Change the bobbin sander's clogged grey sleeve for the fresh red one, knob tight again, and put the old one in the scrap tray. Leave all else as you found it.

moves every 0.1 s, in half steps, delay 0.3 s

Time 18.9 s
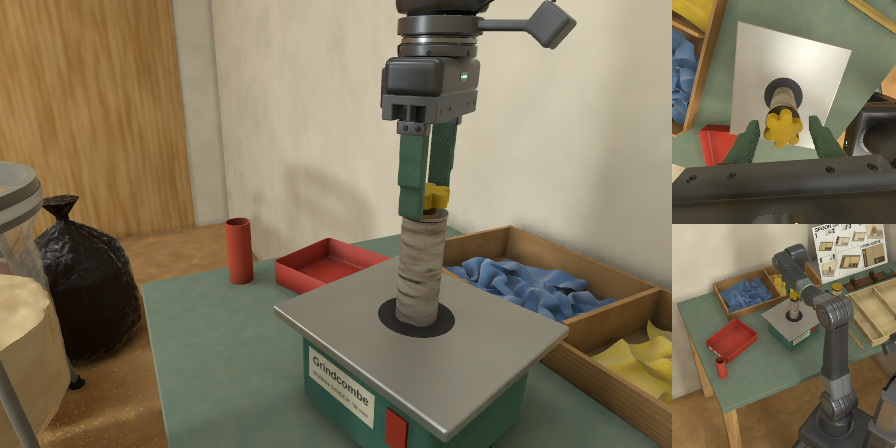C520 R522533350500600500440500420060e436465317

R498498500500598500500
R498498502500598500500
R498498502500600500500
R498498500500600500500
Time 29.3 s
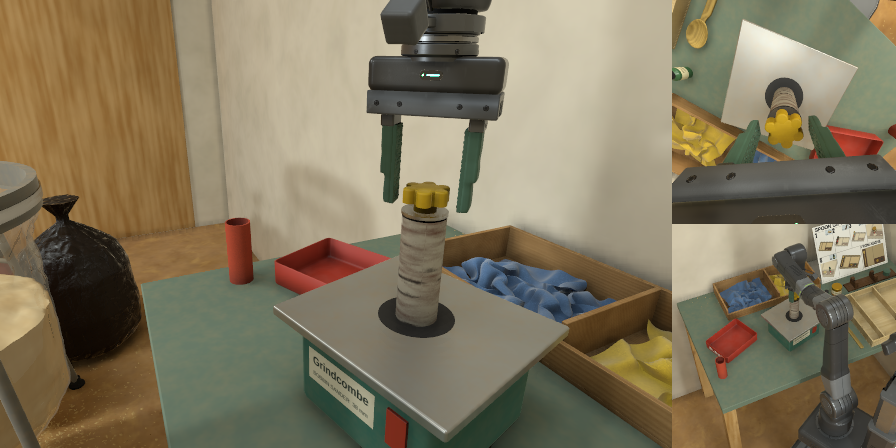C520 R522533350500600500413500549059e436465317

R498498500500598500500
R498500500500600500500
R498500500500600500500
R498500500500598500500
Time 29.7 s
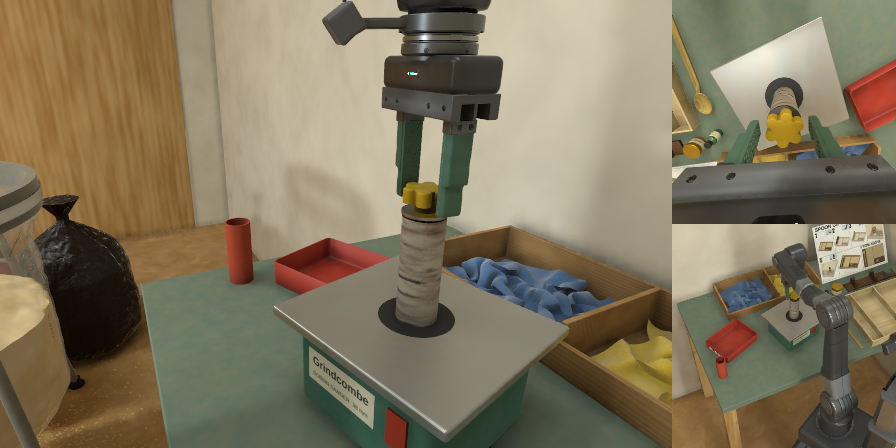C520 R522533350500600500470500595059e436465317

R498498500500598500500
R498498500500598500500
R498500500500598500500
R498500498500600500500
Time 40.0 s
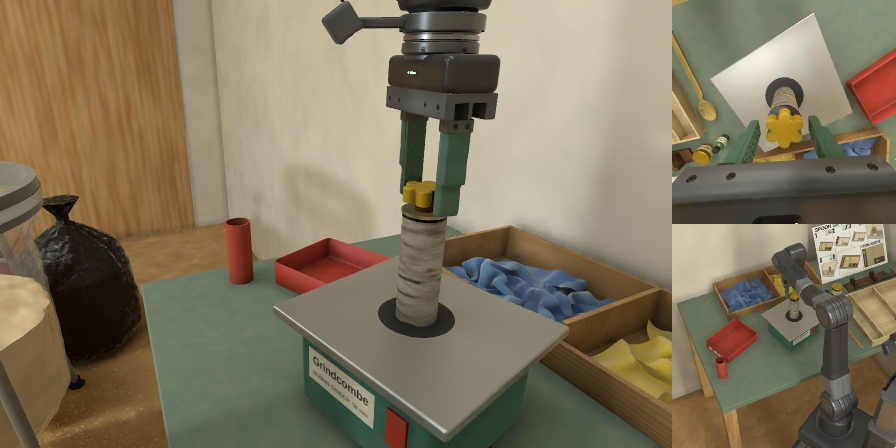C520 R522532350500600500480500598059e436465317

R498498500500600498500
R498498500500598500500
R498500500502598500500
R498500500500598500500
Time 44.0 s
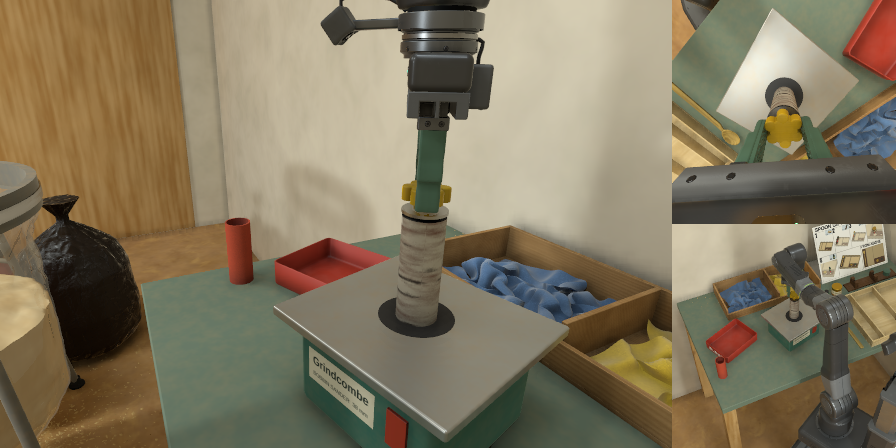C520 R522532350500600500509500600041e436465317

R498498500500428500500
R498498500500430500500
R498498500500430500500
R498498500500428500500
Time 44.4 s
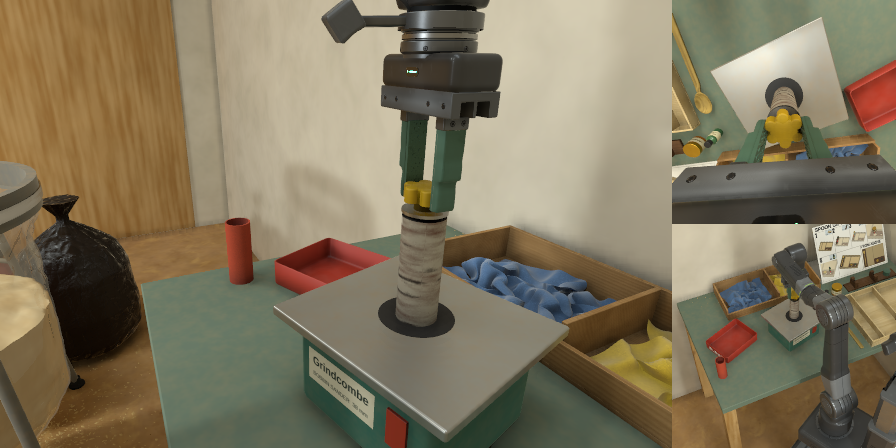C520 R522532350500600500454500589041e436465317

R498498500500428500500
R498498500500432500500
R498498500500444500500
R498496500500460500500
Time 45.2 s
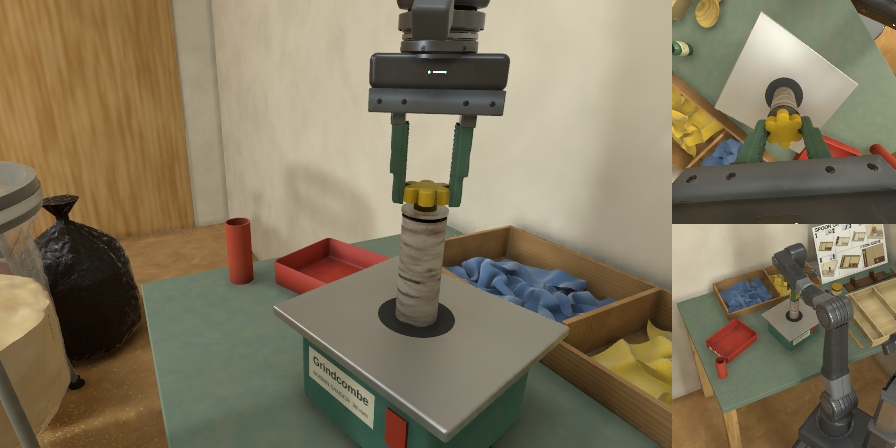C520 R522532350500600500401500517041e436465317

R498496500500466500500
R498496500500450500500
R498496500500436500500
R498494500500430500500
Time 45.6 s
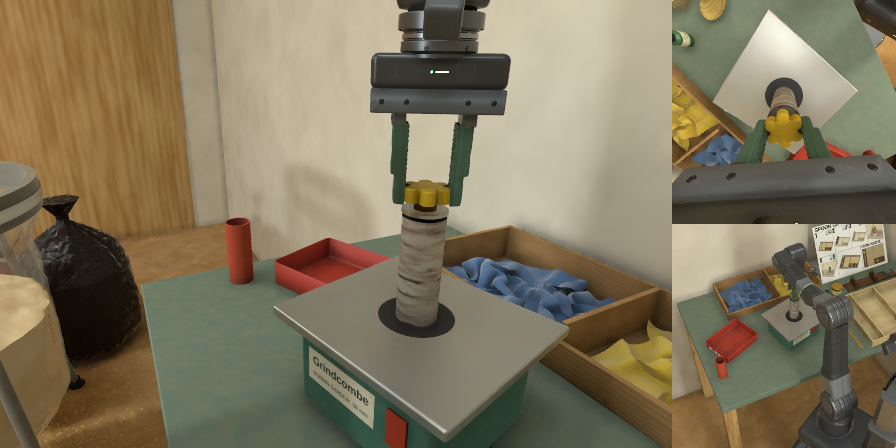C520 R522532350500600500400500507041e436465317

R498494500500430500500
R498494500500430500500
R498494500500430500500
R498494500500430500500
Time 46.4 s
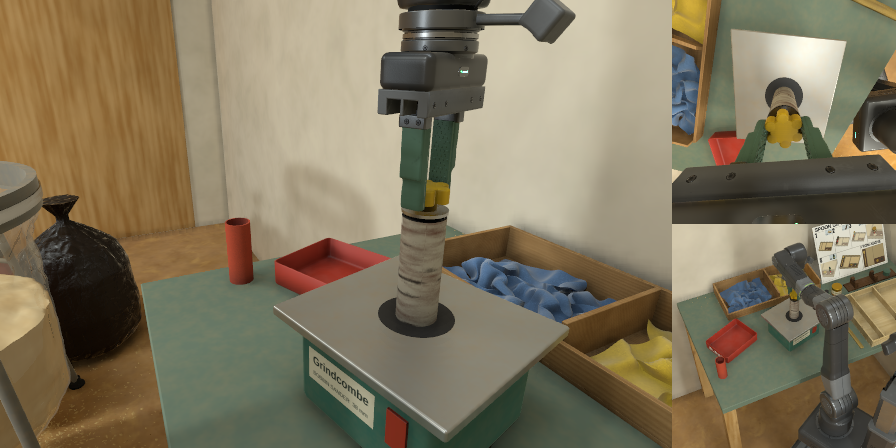C520 R522532350500600500443500418041e436465317

R498496500500432500500
R498494500500444500500
R498494500500460500500
R498492500500478500500
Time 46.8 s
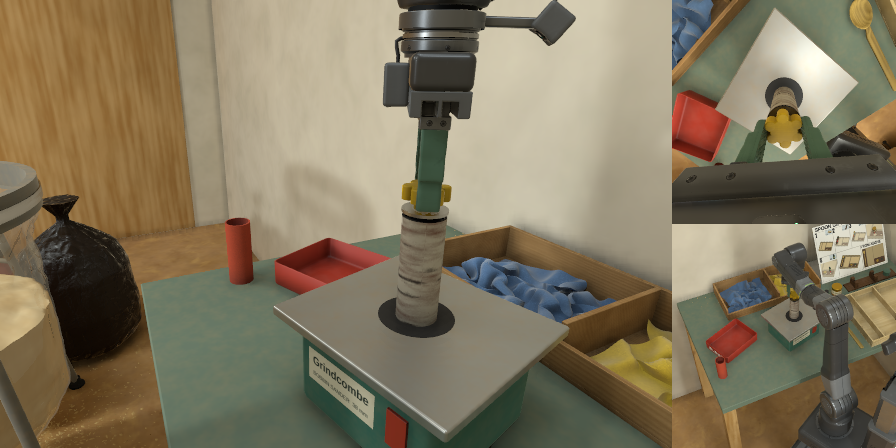C520 R522532350500600500494500400041e436465317

hold
hold
R498496500500500500519
R498500500
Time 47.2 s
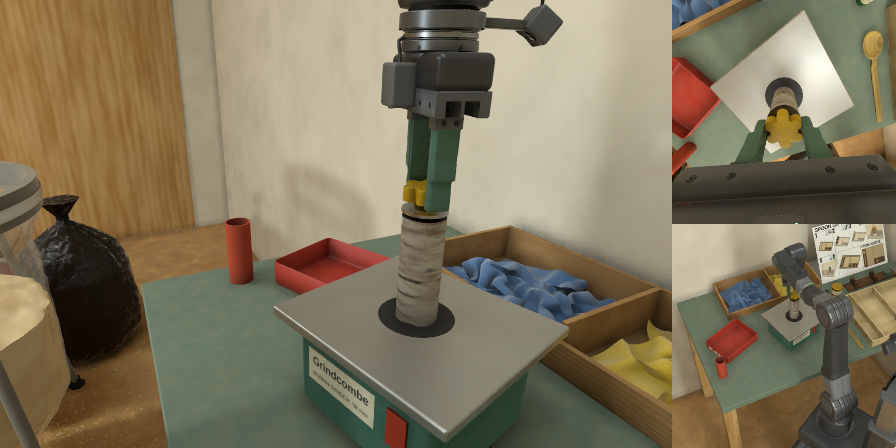C520 R522532350500600500519500402041e436465317

R498502500
hold
hold
hold
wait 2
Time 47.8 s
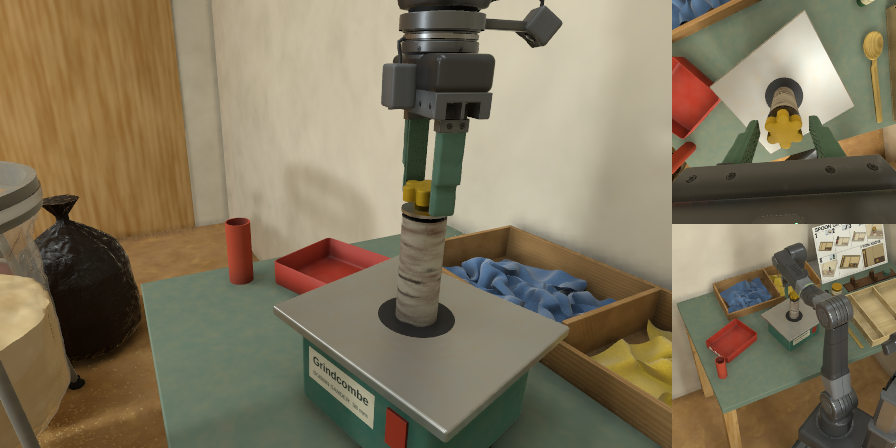C520 R522532350500600500519500402060e436465317

R498498500500516500500
R498498500500536500500
R498498500500564500500
R498500500500588500500
R498500500500596500500
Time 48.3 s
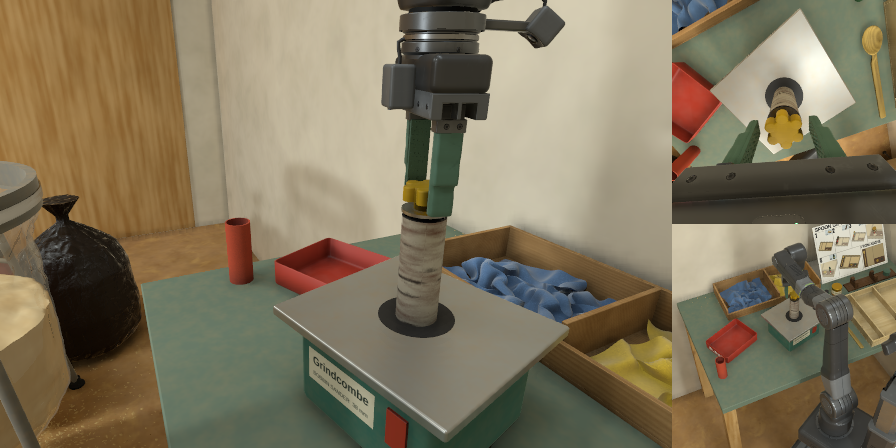C520 R522532350500600500511500401060e436465317

R496498500500598500500
R498498500500598500500
R498498500498598500500
R498498498498600500500
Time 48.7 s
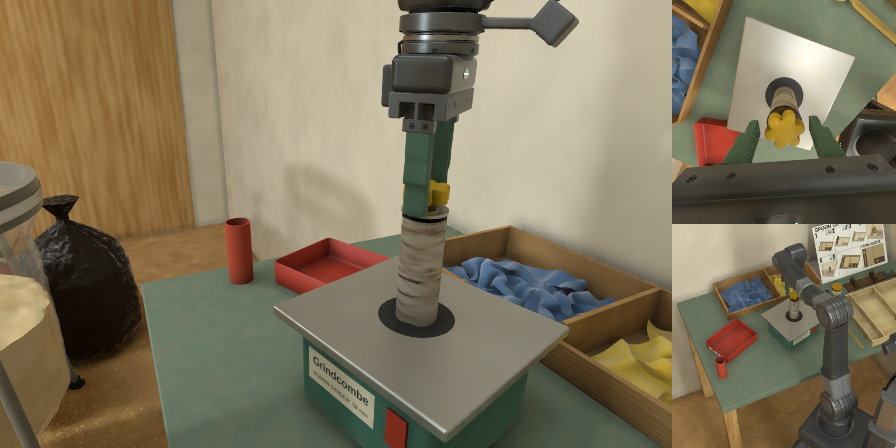C520 R522532350499600500447500415060e436465317

R498498498500600500500
R498500500500598500500
R498498500500598500500
R498498500500598500500
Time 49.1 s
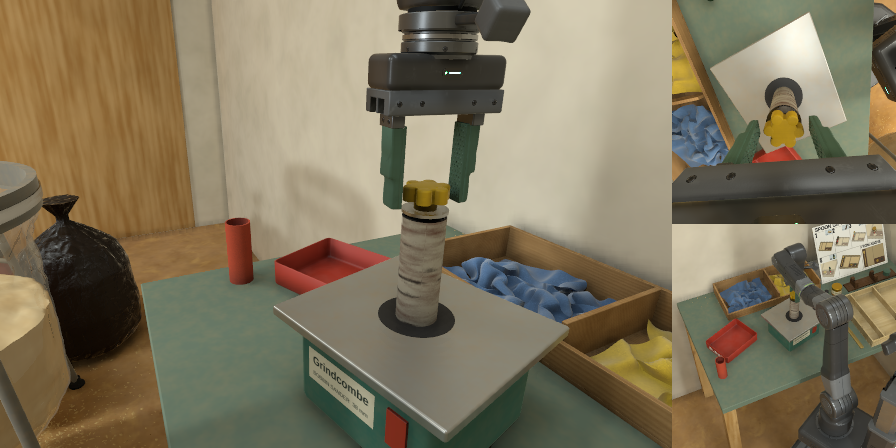C520 R522532350500600500403500475060e436465317

R500498500500598500500
R500498500500600500500
R498498500500600500500
R496500500500598500500
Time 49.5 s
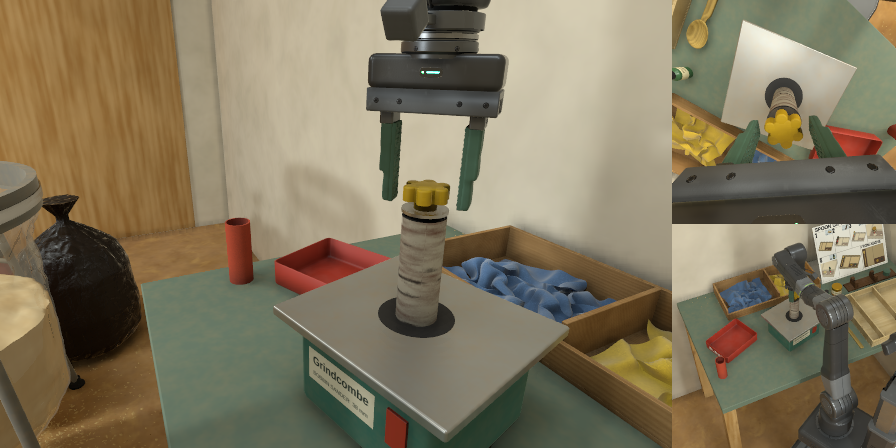C520 R522532350500600500413500548060e436465317

R496500500500598500500
R498498498500598500500
R498498498500598500500
R498498500500598500500
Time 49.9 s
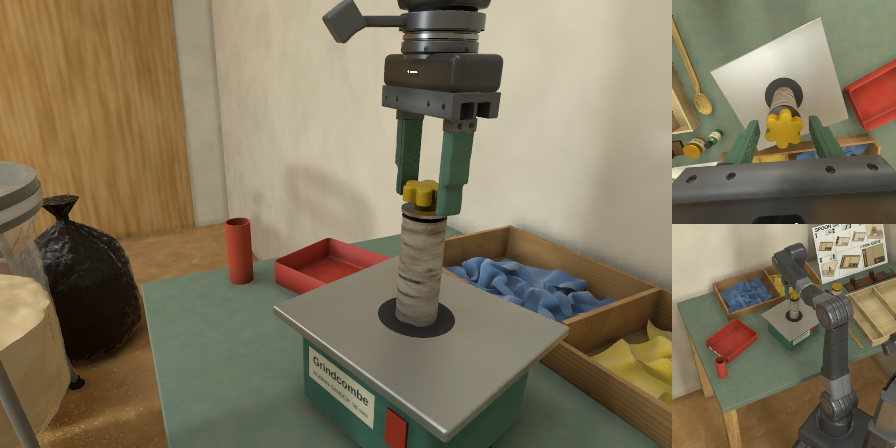C520 R522532350500600500470500596060e436465317

R498498500500600500500
R498498500500600500500
R498500500500598500500
R498500500500598500500
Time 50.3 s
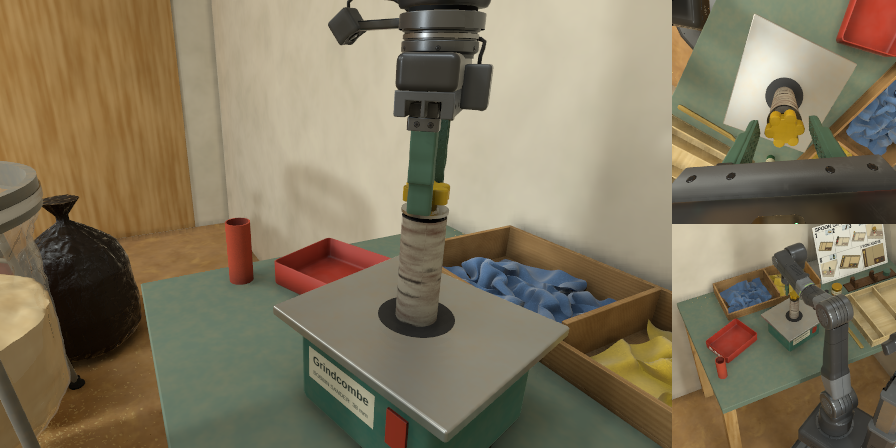C520 R522532350500600500544500590060e436465317

R498500500500598500500
R498500500500598500500
R498498500500594500500
R498498500500572498500
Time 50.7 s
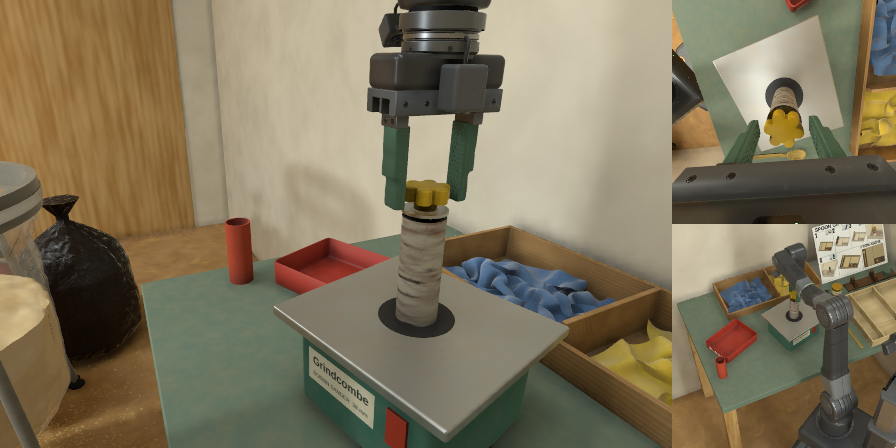C520 R522532350500600500594500534060e436465317

R498498500500546498500
R498498500500522500500
hold
hold
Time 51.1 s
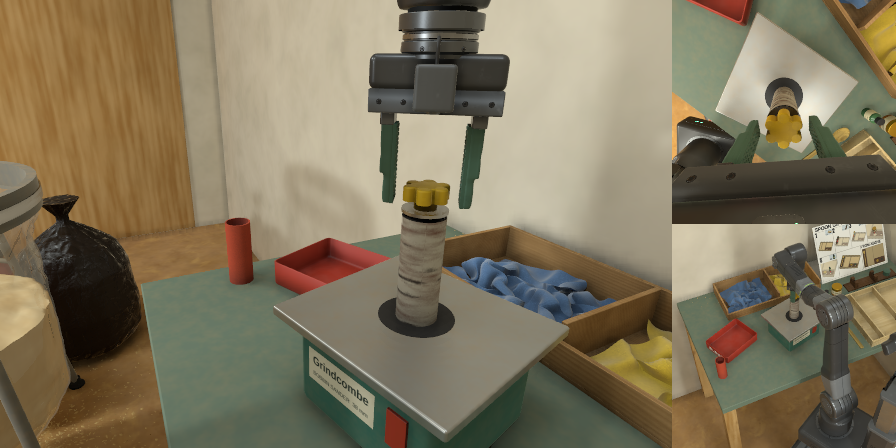C520 R522532350500600500596500473060e436465317

R498500500500500500460
R498500500500500500460
R498498500500500500460
R498498500
R498498500500500500460
R498500500500500500490
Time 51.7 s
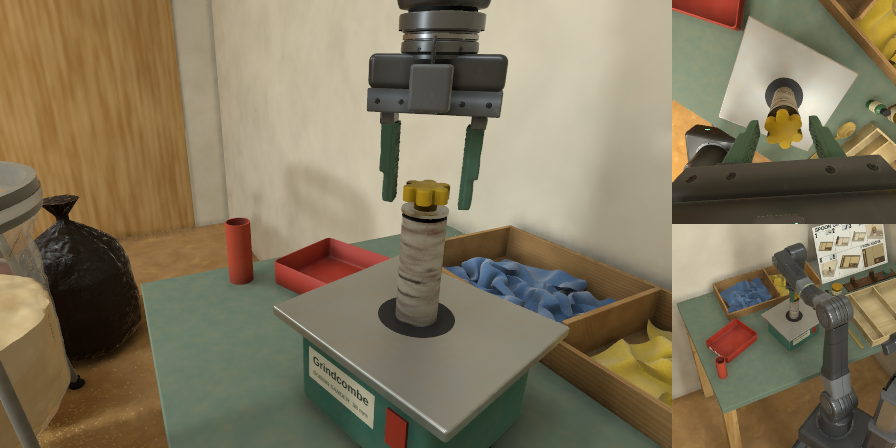C520 R522532350500600500595500467060e436465317

R498500500500500500490
R498500500500500500490
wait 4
R498498500500484500500
R498496500500466500500
R500496500500448500500
R500494500500432500500
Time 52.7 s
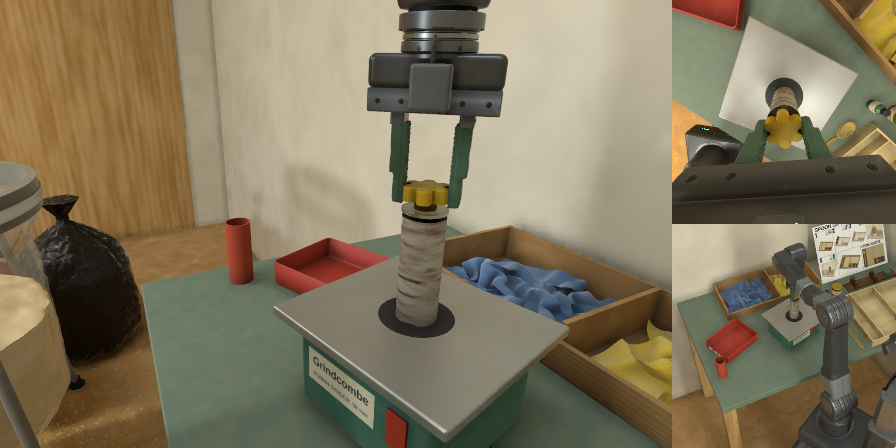C520 R522532350500600500595500467041e436465317

R500494500500426500500
R500494500500424500500
R500494500500424500500
R498496500500424500500
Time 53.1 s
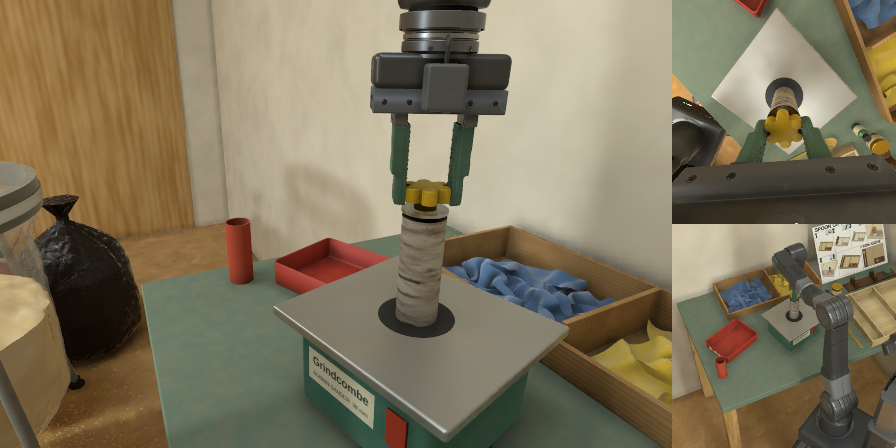C520 R522532350500600500600500505041e436465317

R498496500500424500500
R498494500500424500500
R498494500500424500500
R500496500500424500500
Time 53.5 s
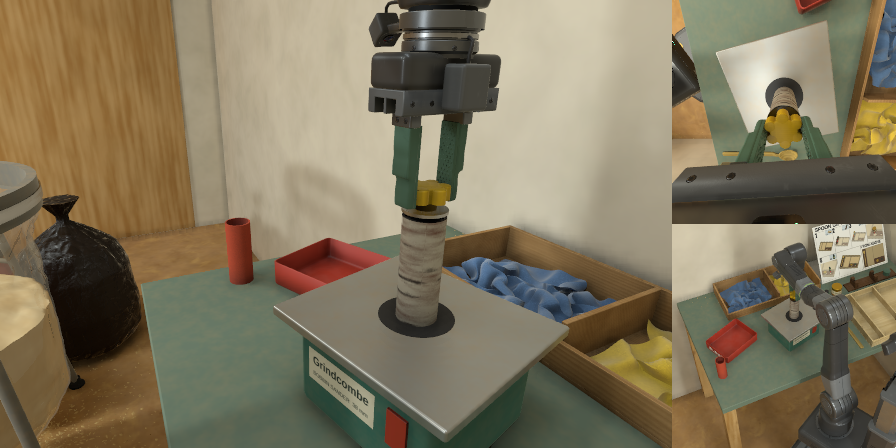C520 R522532350500600500581500559041e436465317

R498494500500424500500
R498494500500424500500
R500494500500424500500
R500496500500426500500
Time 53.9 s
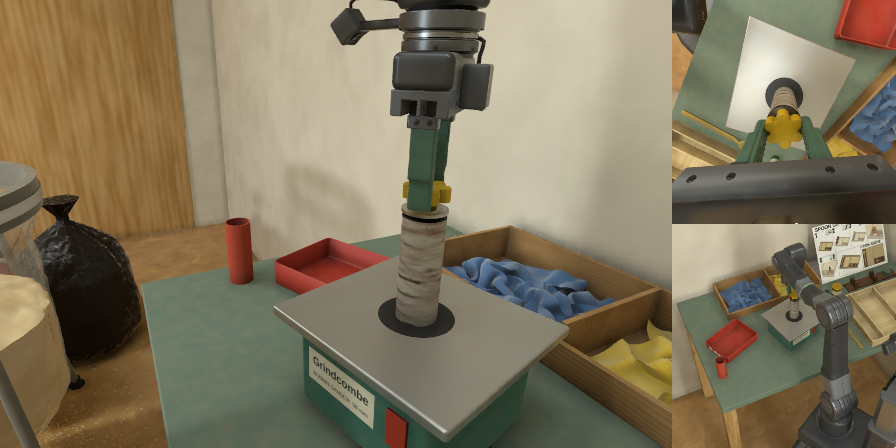C520 R522532350500600500534500594041e436465317

R500496500500426500500
R500496500500426500500
R500496500500440500500
R500496500500460500500
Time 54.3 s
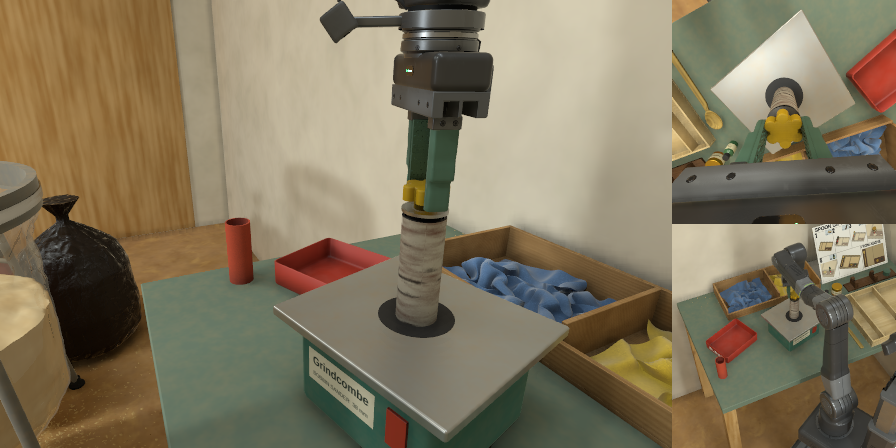C520 R522532350500600500477500597041e436465317

R500496500500478500500
hold
hold
R498494500500486500500
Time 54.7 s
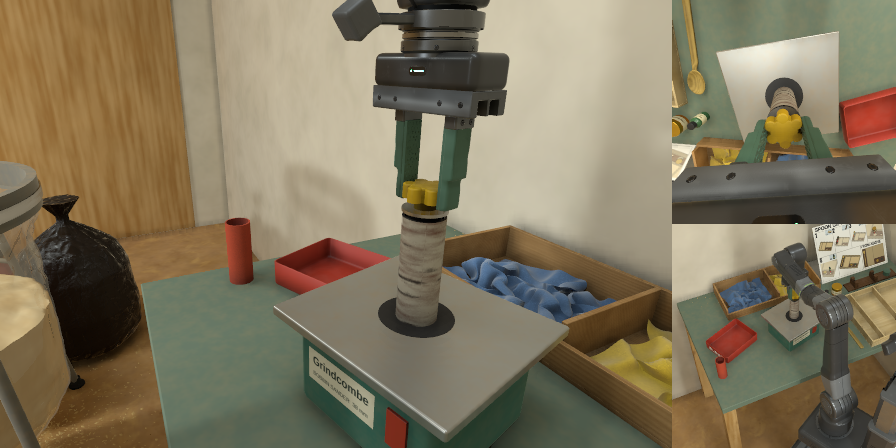C520 R522532350500600500437500578041e436465317

R498494500500468500500
R498494500500448500500
R500494500500432500500
R498494500500426500500
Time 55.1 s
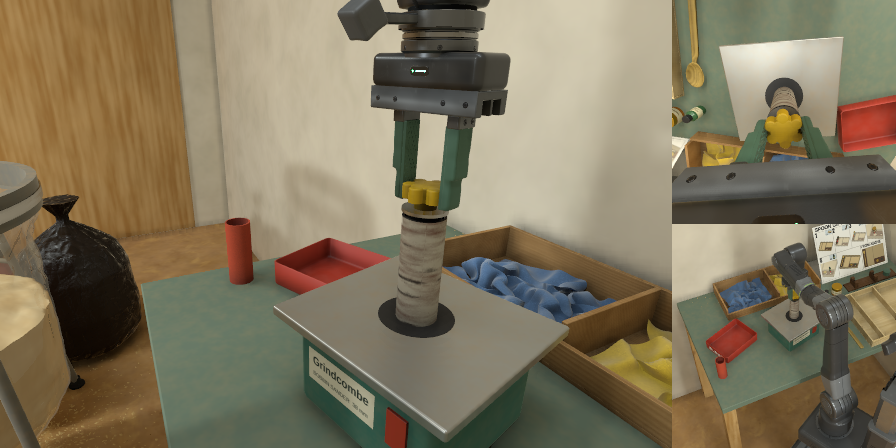C520 R522532350500600500431500572041e436465317

R498494502500426500500
R500494502500424500500
R500494500500424500500
R498494500500424500500
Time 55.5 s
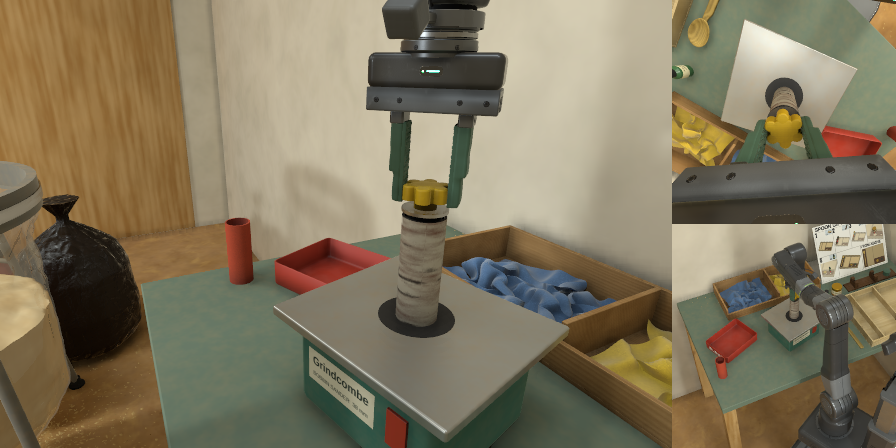C520 R522532350500600500405500532041e436465317

R498496500500424500500
R498496500500424500500
R498496500500426500500
R498496500500426500500
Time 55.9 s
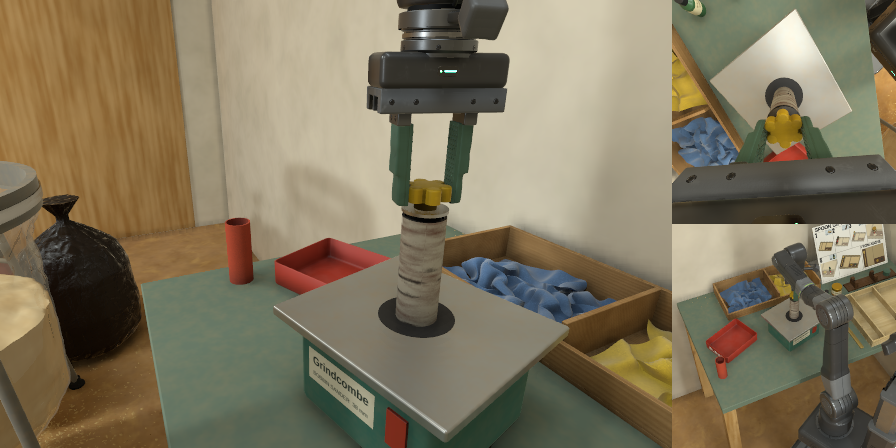C520 R522532350500600500403500474041e436465317

R498496500500424500500
R498498500500424500500
R498500500500424500500
R498500500500424500500
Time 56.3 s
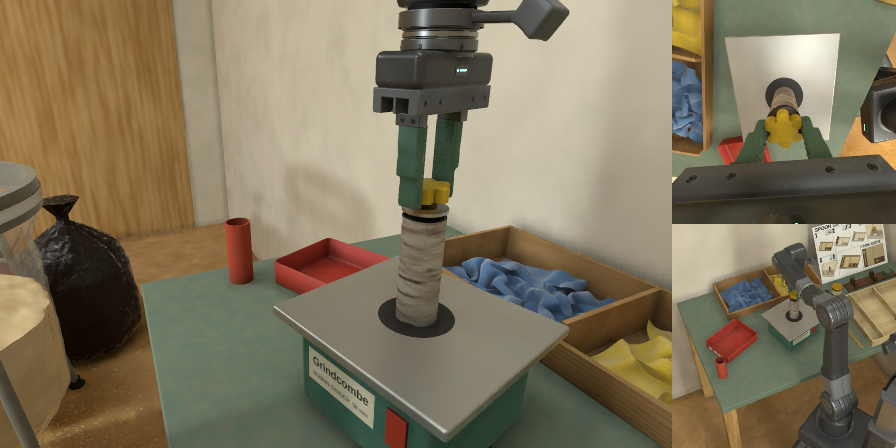C520 R522532350500600500433500426041e436465317

R498498500500428500500
R498498500500442500500
R498498500500458500500
R498498500500478500500
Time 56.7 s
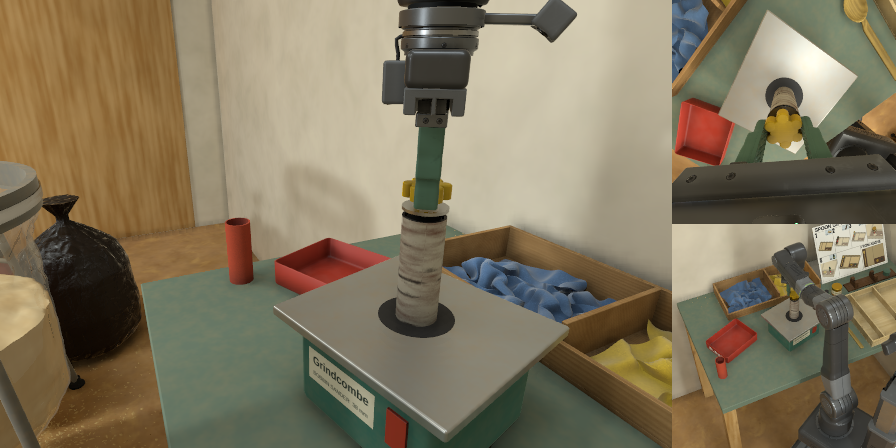C520 R522532350500600500486500401041e436465317

hold
hold
R496496500
R496492500
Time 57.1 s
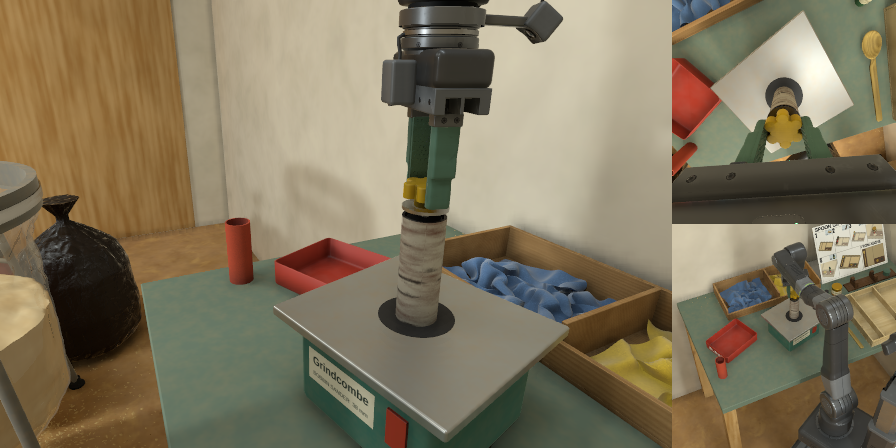C520 R522531350500600500519500402041e436465317

R498490500
R500488500
R500484500
R498482500
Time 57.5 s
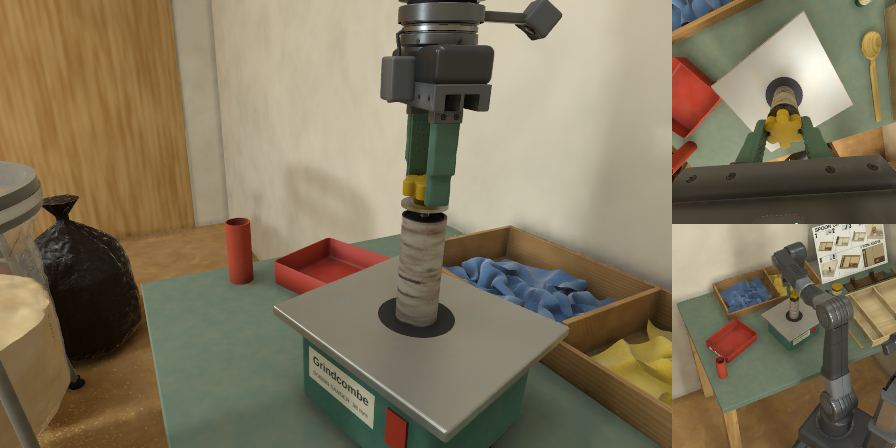C520 R522531350500600500519500402041e436465317

R496480500
R498478500
R500474500
R500474500
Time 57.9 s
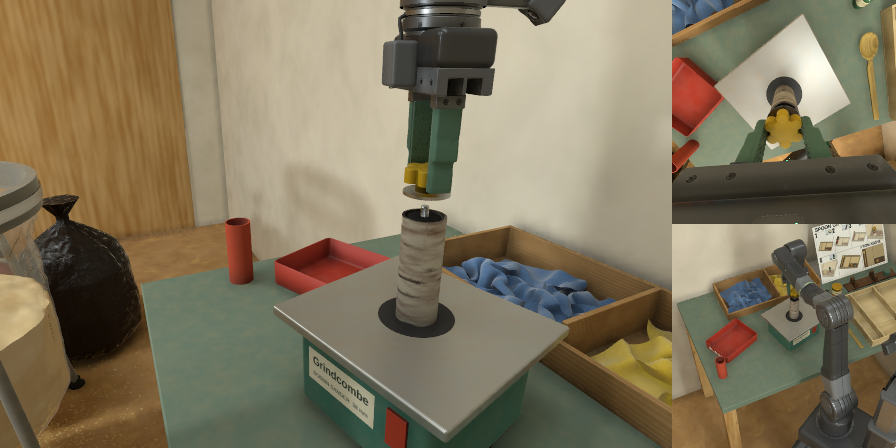C520 R522527351500600500519500402041e436465317

R500474500
R498478500
R498486500
hold
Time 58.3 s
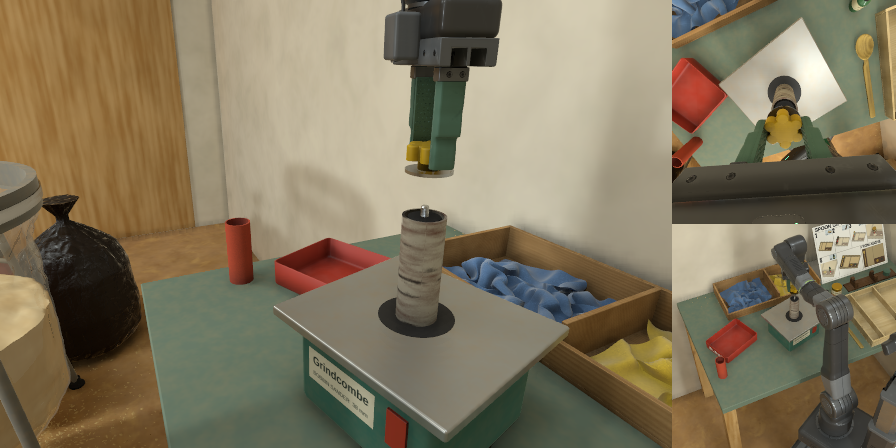C520 R522522351500600500519500402041e436465317

hold
R508498497
R521500494
R535502493
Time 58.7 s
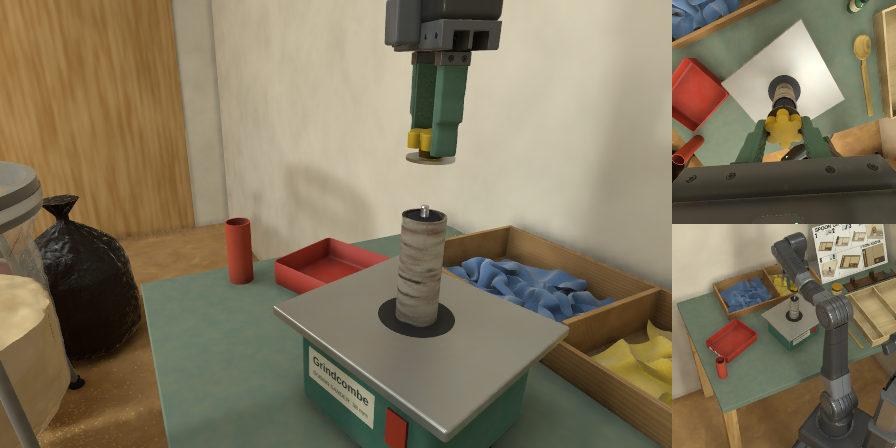C520 R522520351500600500519500402041e436465317

R543500492
R549500493
R551502493
R551502491
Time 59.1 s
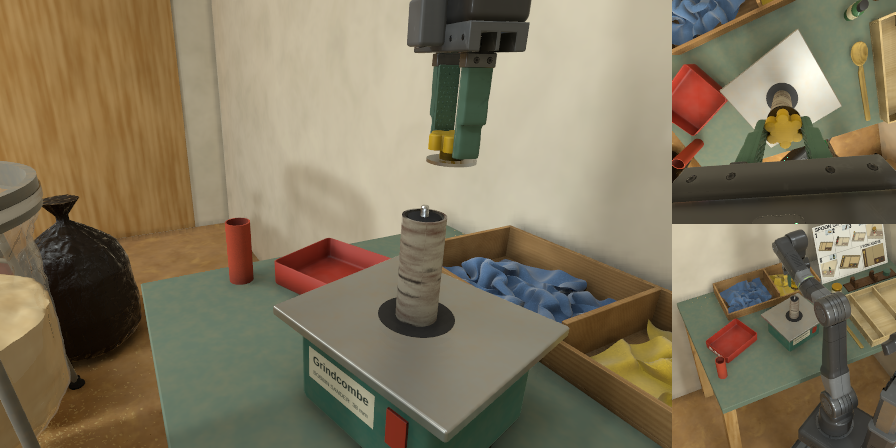C520 R528520349500600500519500402041e440466318

R545500491
R537500492
R527498495
R512498497
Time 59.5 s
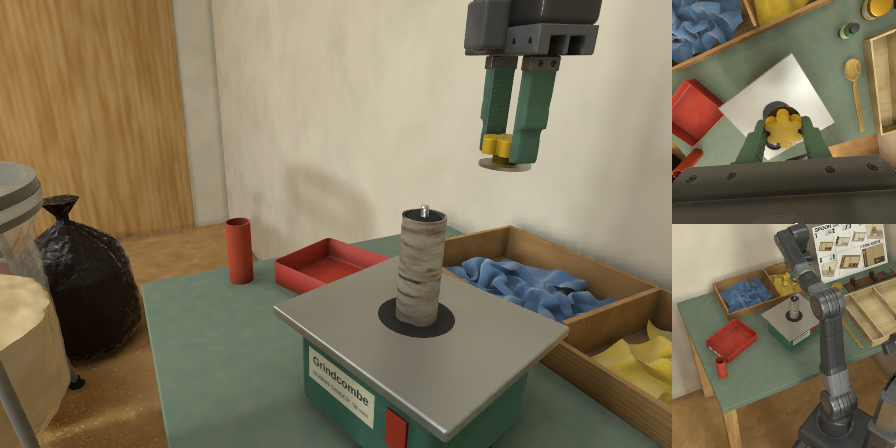C520 R540520348500600500519500402041e450470322

hold
hold
hold
hold
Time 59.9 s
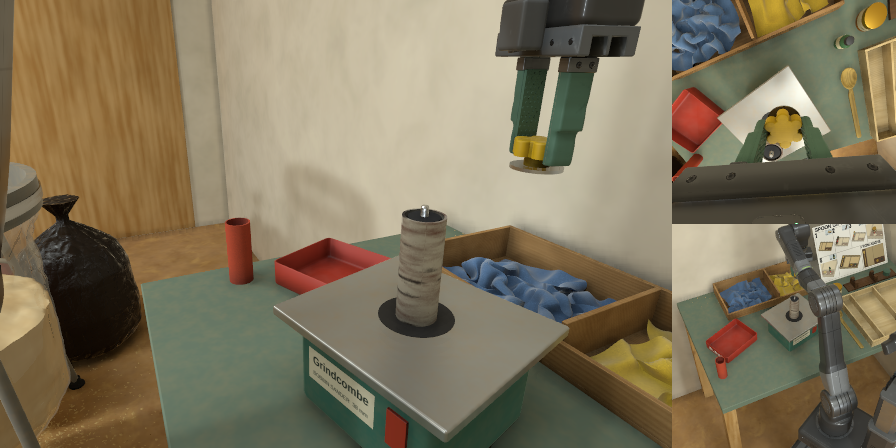C520 R545521347500600500519500402041e456472323

R498514500
R498532500
R498552500
R496566500
R496570500
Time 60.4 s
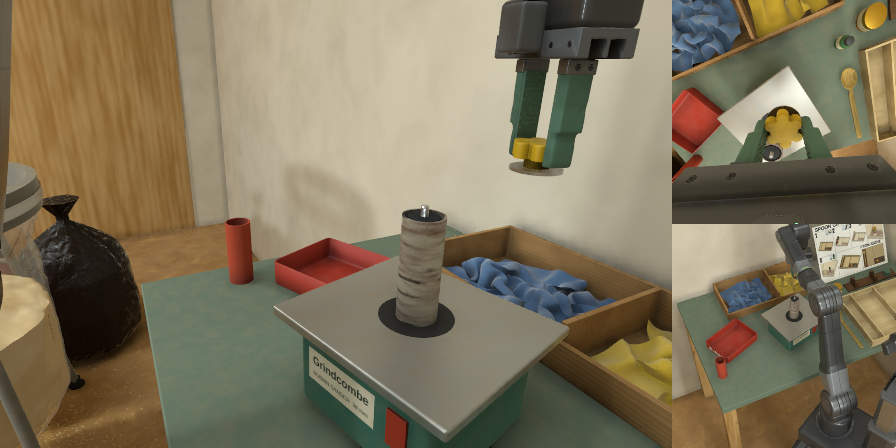C520 R545522347500600500519500402041e456472323

R498568500
R496568500
R496564500
R496556498
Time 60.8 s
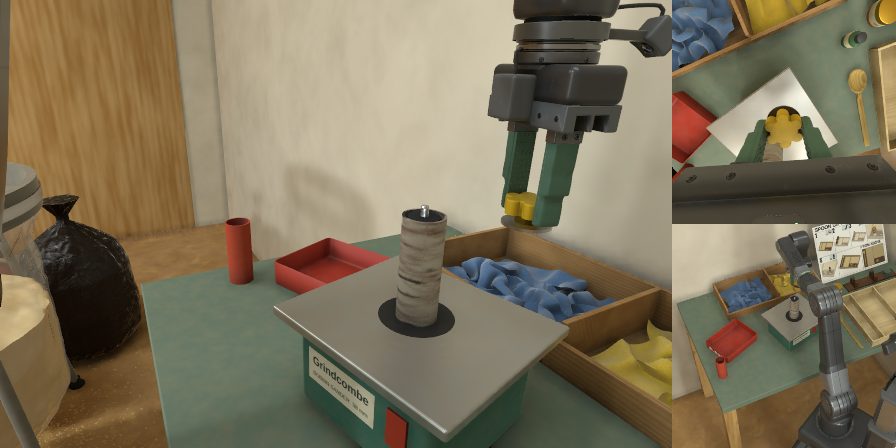C520 R545536347500600500519500402041e456472323

R498548498
R498538498
R498530500
R498524500
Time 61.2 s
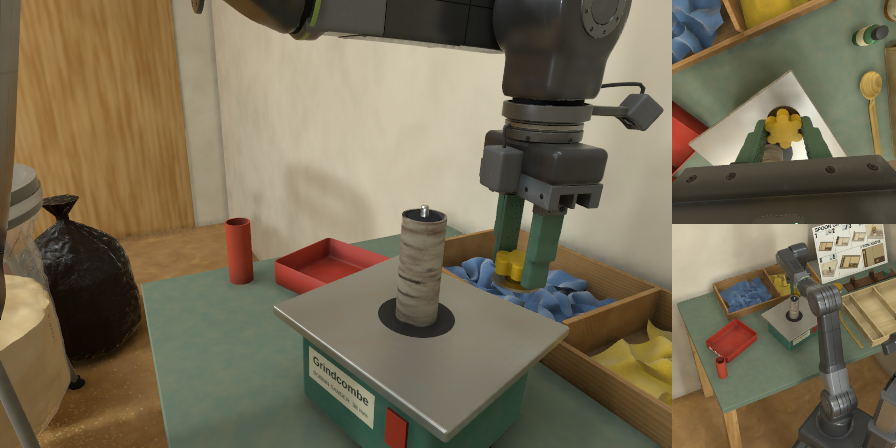C520 R545551347500600500519500402041e457473324

R498518500
R496512500
R496506500
R496502500
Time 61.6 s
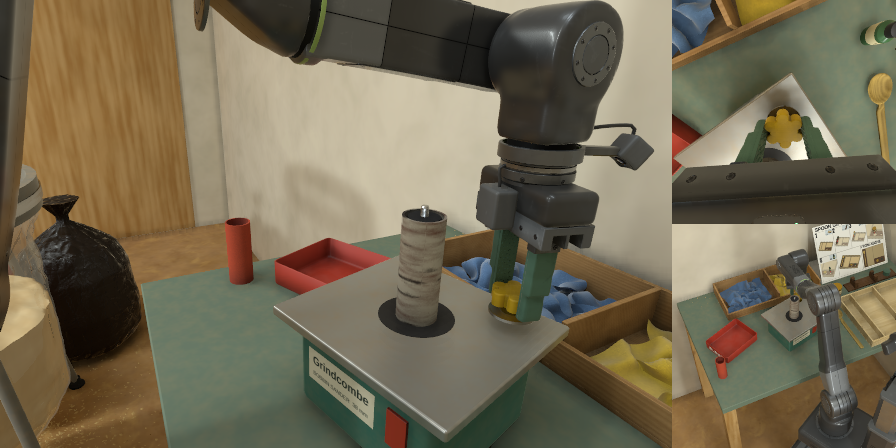C520 R545558347500600500519500402041e459474325

R498502500
hold
hold
hold
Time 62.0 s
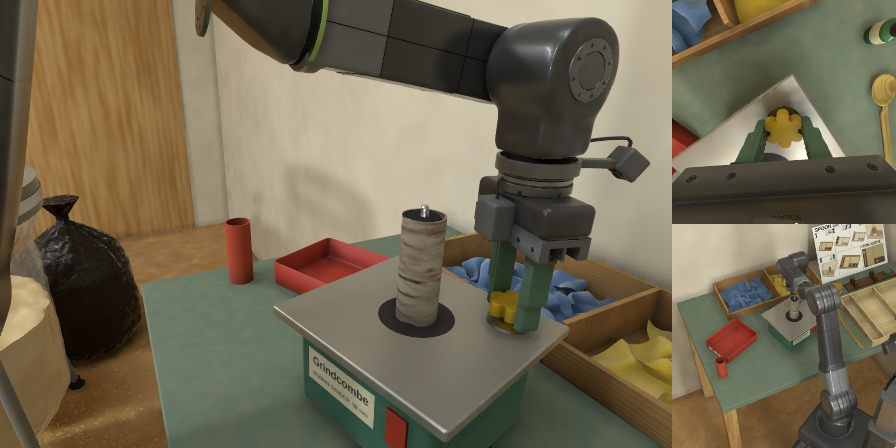C520 R545561347500600500519500402041e459474325

R496498498500500500524
hold
R498498500
hold
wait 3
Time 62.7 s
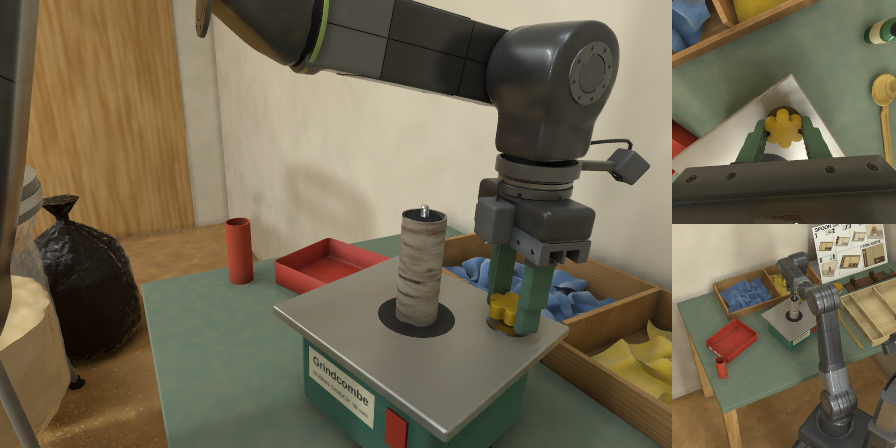C520 R545561347500600500519500402046e460474325

hold
R496486500
R496472500
R498458500
R498448500
R498438500
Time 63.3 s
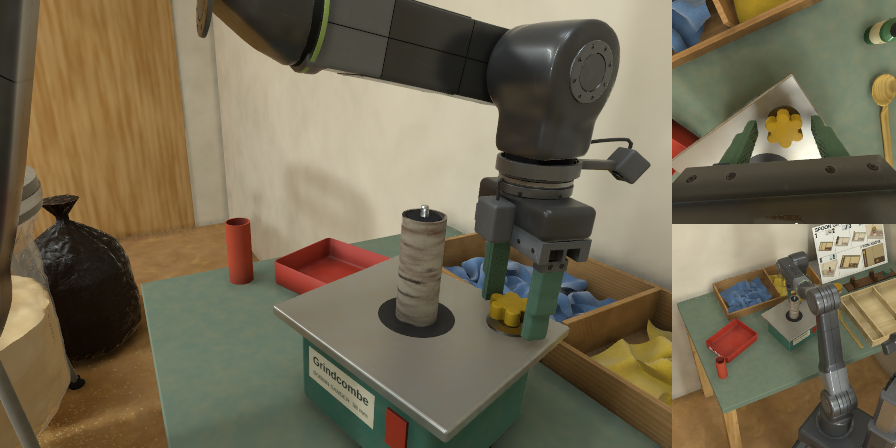C520 R545560347500600500519500402065e459474325

R498430500
R496426500
R488426499
R470432501
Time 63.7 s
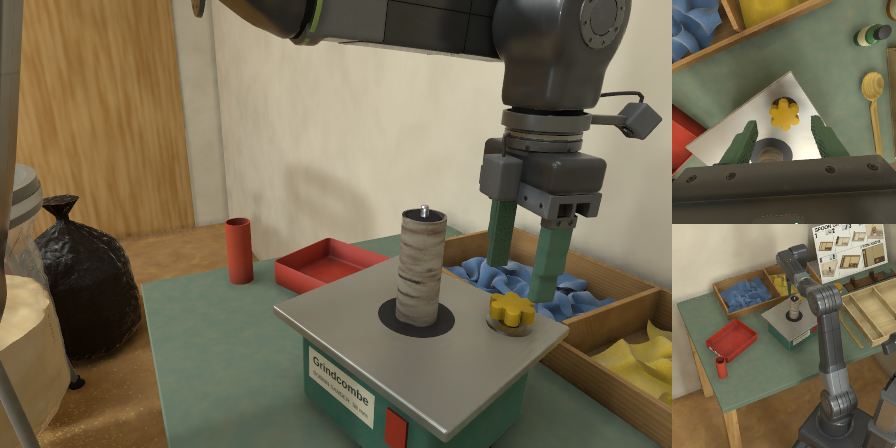C520 R545549347500600500519500402065e457473324

R451440505
R437460508
R429482509
R429500509
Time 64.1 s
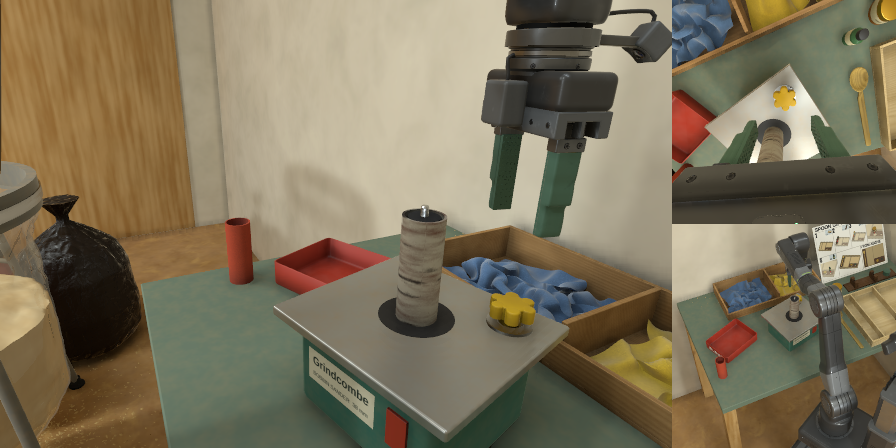C520 R543534347500600500519500402065e453471322

R435512509
R457530508
R478544504
R492548501
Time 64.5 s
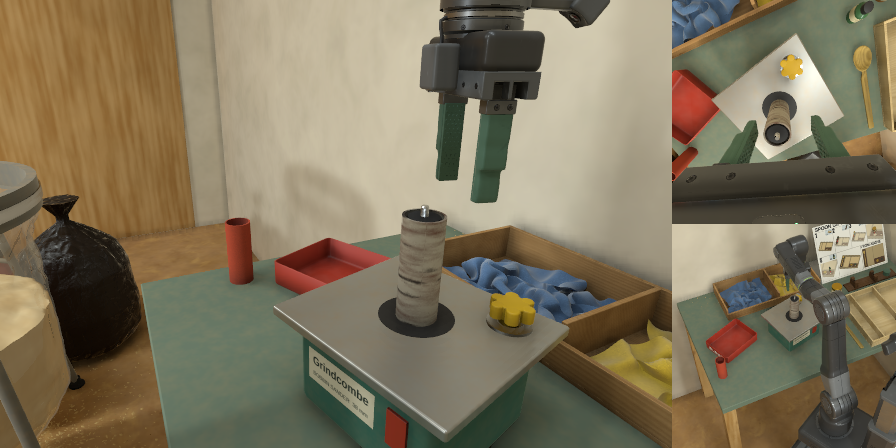C520 R528529349500600500519500402065e441466318

R498542500
R498534500
R496528500
R496520502
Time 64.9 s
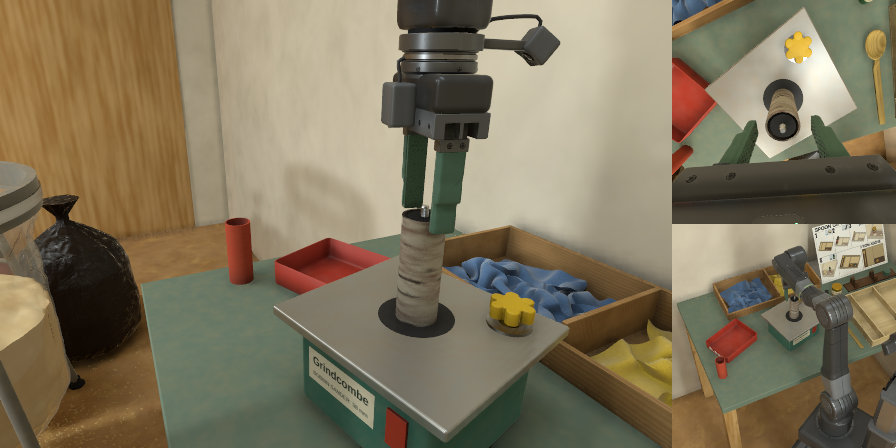C520 R522537350500600500519500402065e437465317

R498514500
R500506500
hold
hold
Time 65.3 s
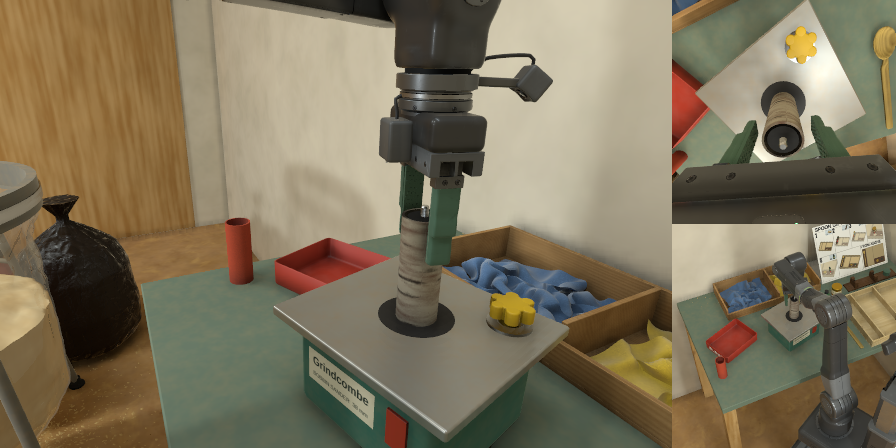C520 R522544350500600500519500402065e438465318

hold
R496500500500500500487
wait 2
R498498502
hold
R498500500
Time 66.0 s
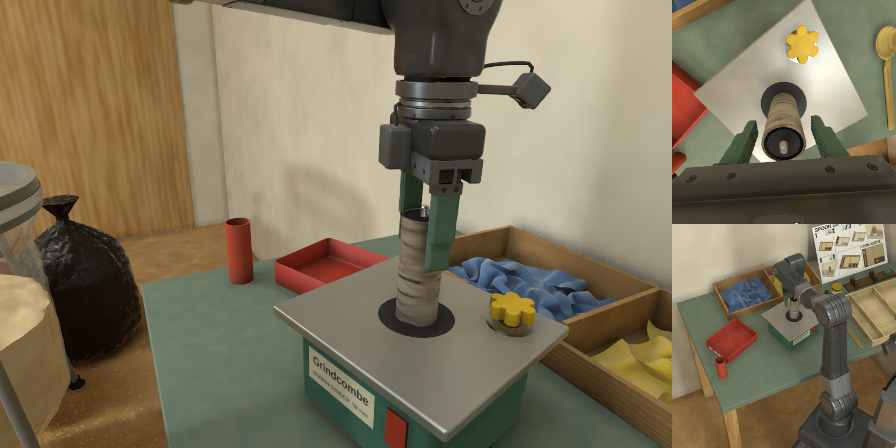C520 R522545350500600500519500402065e438465318

R498500498500500500460
R498498500500500500460
R498498500500500500490
R498500500500500498490
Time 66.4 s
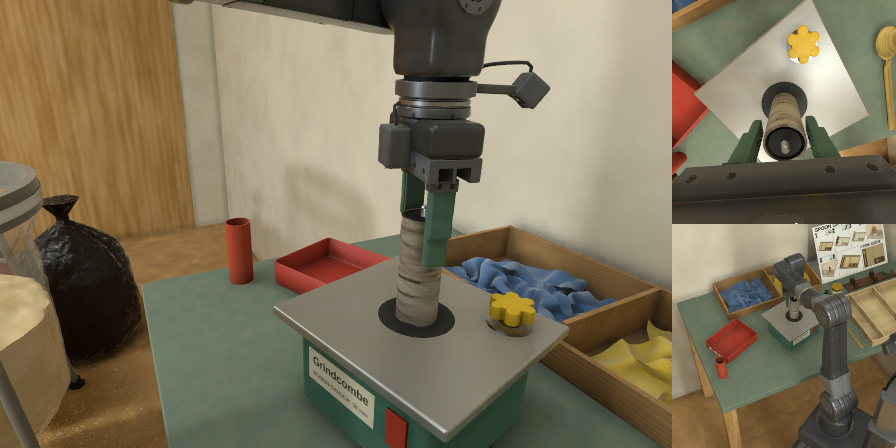C520 R522545351500600500519500402052e438465318

R498500500500500498490
R498498500500500500500
hold
hold
